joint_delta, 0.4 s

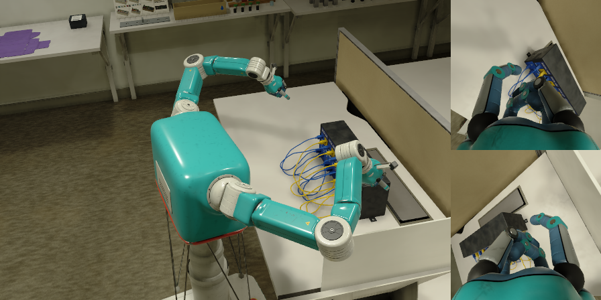R joints 65 78 -39 118 -111 82 54, 531 -334 1023, 64 0 -77, -77 0 -64, 0, tips 0 18 95, 18 0 123, 0 -16 67, -18 0 123. L joints 75 85 -53 119 -109 73 57, 528 337 1021, 65 0 -76, 76 0 65, 0, tips 0 -18 95, 19 0 123, 0 16 67, -18 0 123. Torso joints 357. Base. Camera -305 -1257 2014, 26 77 -58, 93 -36 -7

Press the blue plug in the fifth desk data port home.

R513413451557408560626500t500506490i500500500m500500509r500500500 L500499500499500500500500t500495490i499500499m500500508r500500499 B500500500
